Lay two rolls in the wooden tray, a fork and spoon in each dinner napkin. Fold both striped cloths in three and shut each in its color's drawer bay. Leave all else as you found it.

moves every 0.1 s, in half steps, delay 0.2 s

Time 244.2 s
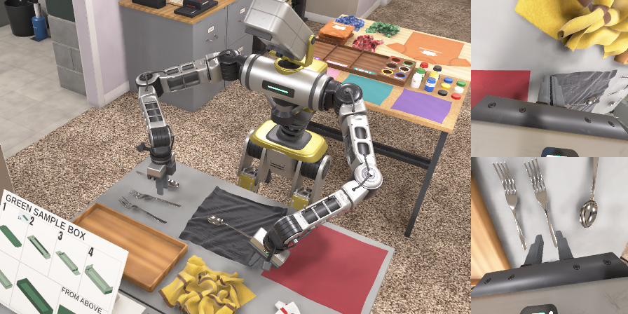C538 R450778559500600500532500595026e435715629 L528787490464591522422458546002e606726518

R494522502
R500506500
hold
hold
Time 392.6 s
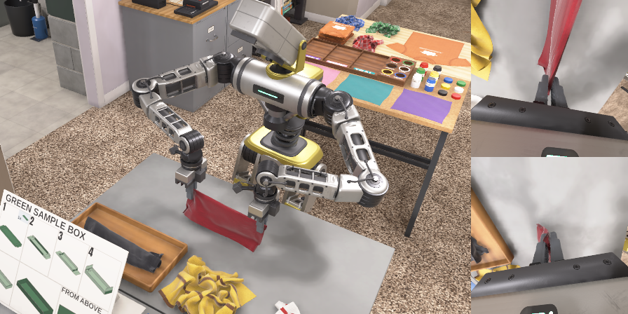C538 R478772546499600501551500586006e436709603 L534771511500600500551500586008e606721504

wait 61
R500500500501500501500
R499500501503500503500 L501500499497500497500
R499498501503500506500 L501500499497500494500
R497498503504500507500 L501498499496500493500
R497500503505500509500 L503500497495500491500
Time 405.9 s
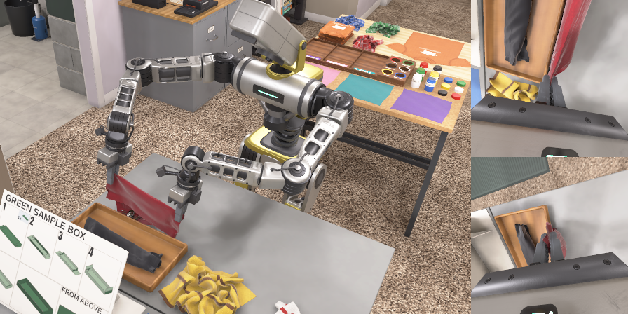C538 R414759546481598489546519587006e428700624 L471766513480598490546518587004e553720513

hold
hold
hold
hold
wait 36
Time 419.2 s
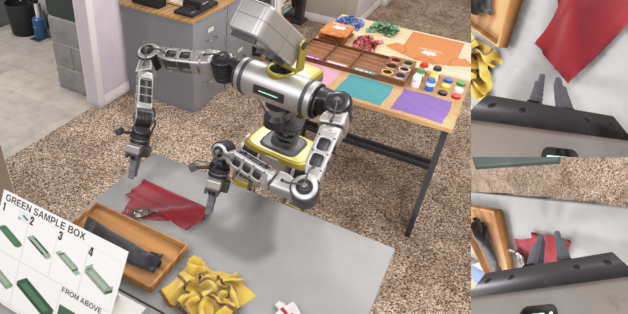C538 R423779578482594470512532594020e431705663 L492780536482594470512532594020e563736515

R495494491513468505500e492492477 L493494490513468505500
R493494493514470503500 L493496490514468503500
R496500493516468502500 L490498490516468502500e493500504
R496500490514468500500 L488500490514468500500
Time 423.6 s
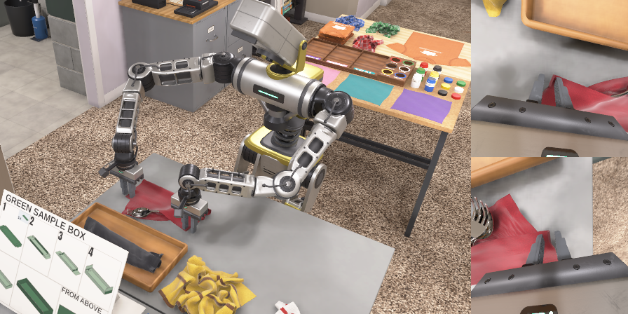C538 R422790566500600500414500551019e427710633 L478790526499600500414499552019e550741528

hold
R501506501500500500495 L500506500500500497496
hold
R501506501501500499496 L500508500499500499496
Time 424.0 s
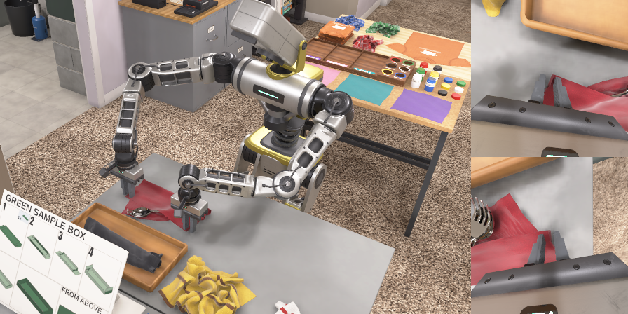C538 R422790566500600500414500551013e427710633 L478790527500600500414500552014e549740528

L500506500
hold
R499508501501500501500
R500508500501500501497 L500506500
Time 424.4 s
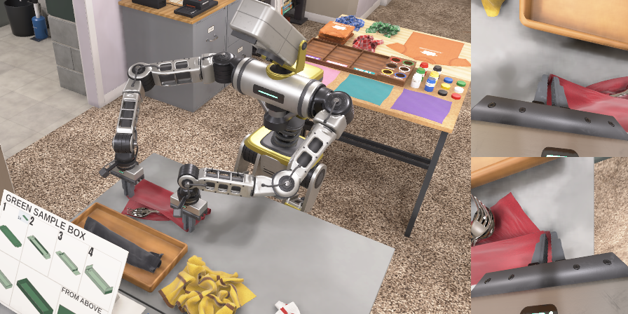C538 R422790566500600500414500551009e427710633 L477790527500600500414500552010e549740528

R501506501
R500506503501500499504 L500508500501500499503
L500508500501500499503
L500506500500500500495
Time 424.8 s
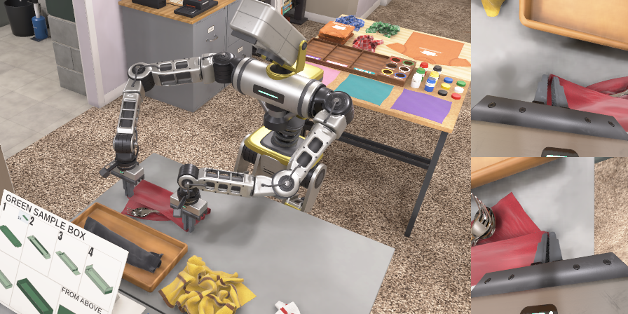C538 R422790566500600500414500551004e427710633 L477790527500600500414500552012e549740528

hold
R500508503501500501500 L500506500500500500497
hold
R501506501500500500495
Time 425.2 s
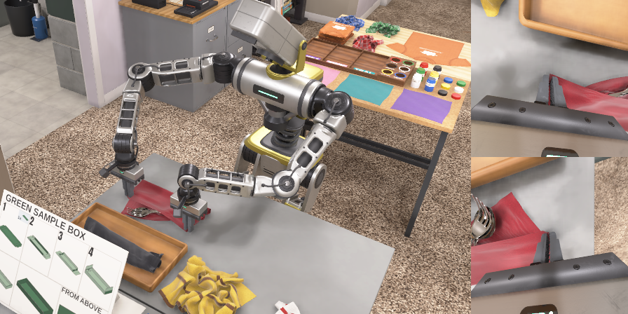C538 R422790566500600500414500551004e427710633 L477790527499600500414499552002e549740528

L500506500500500497500
hold
hold
hold
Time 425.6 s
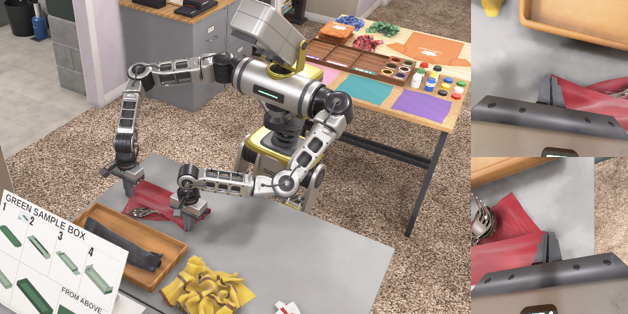C538 R423790565500600499414500551002e427710633 L477790527500600500414500551002e549740528

hold
hold
R500508500
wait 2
R501498504 L501496504
R503484509 L504486507
R504468510 L505468511
R507456513 L508456514
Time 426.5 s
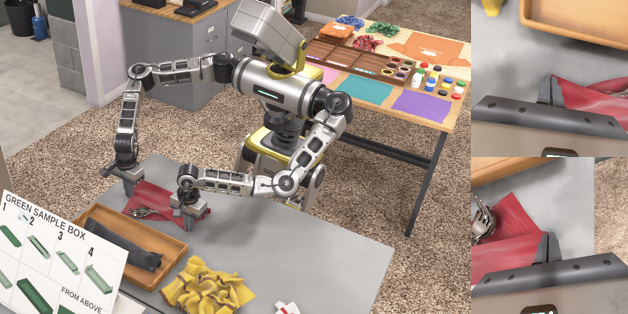C538 R423789566500600500414500551002e427709634 L477789527500600500414500552002e549740528

R509454516 L511456517499500501500
R512456519499500501500 L514458520
R514458520497500503500 L516460526496500501500e509492486
R515462524494500503500 L518462527493500504500e510484479
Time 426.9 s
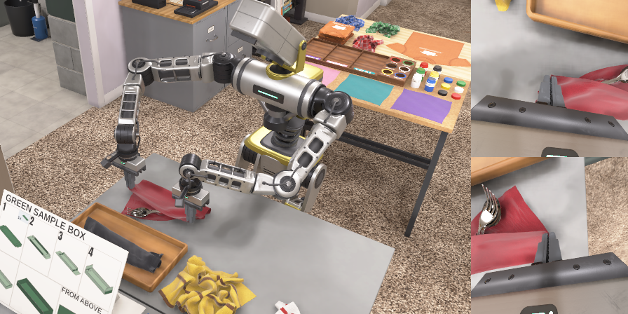C538 R424780569500600499414500551002e427706640 L479780530499600499414500551002e550740527

R516466526494500503500 L520466530493500504500e512484478
R519472529494500503500 L522470535494500503500e509484480
R520478530494500503500 L522476535494500503500e508484482
R522480532494500503500 L523480536494500503500e506482483
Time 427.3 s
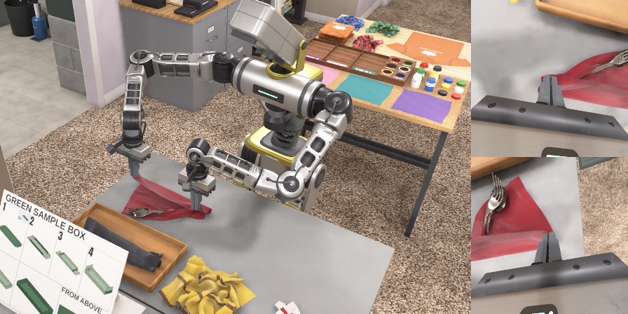C538 R428772575497600495414500551002e427703649 L484772537496600494414500551002e553736522

R523484533496500504500 L526486539494500503500e505482485
R523488536496500504500 L526488542497500503500e502482487
R522494537494500503500 L524492543497500503500e499482490
R522498537496500501500 L526498542496500501500e497482491
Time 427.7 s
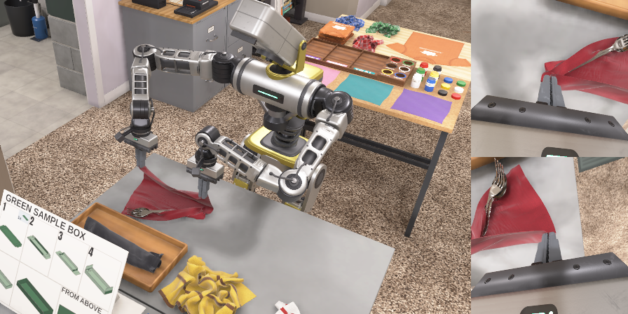C538 R433767582494599491414499552002e429701659 L489768545494599489414500551002e554733519

R520506536497500503500 L526506539496500501500e497486494
R520512536 L524514540499500501500e497486494
R522518535497500500500 L523518539499500501500e496486496
R520522533497500500500 L523522539499500501500e493486498
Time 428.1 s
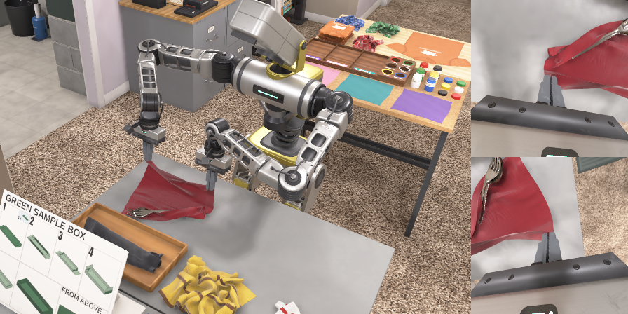C538 R437768590492599488414499551002e433701668 L495768554492599487414500551002e553729517

R520526533 L523526539499500501500e492488500
R519528532 L523528536e490490501
R518534530 L520532533e493504507
R515538527499500501500 L516536529
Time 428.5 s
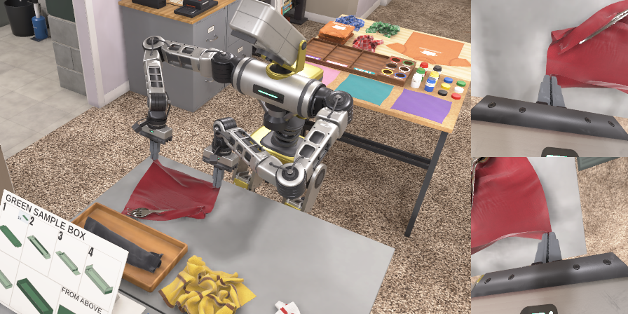C538 R442773597492599486414500551002e436701675 L500773563491598485414500551002e551726517

R516538526 L518538527
R516538526 L518538527
R516534529 L518534530
R518530530 L520530533
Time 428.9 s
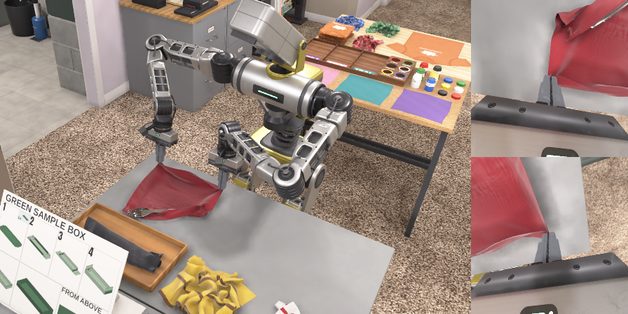C538 R446781603491599486414500551002e438701678 L504781569491598485414500551002e551731520

R516522529 L518524527
R512516522 L512516519
R507508510 L508508509
L503502503
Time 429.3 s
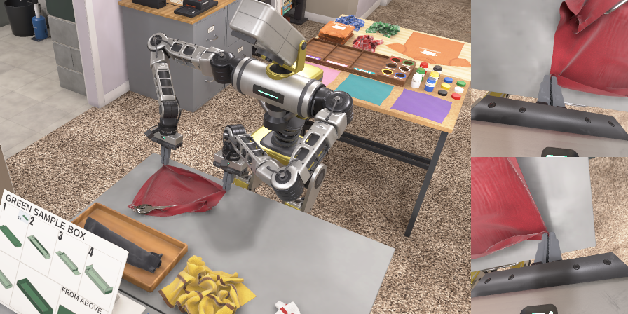C538 R449787610491599486414500551002e440700681 L508787576491598485414500551002e551735523

R500500500
hold
hold
hold
hold
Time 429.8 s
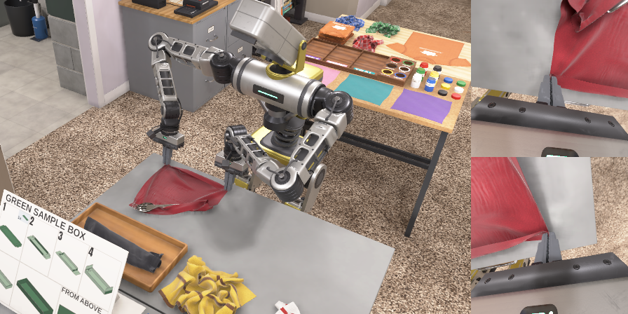C538 R450787610491599486414500551002e440700681 L508788576491599485414500551002e551736523

hold
L501500499500500500514
L503502497500500500508
L504502499
L506502497500500500515
L506500497
L503500497500500500511
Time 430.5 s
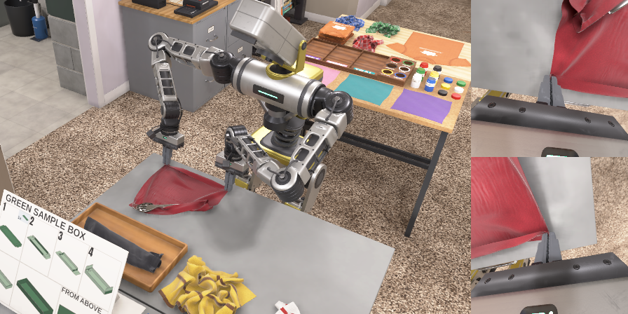C538 R450787610491599486414500551002e440700681 L509788576491599485414500551008e552736522

L503502497
hold
hold
hold
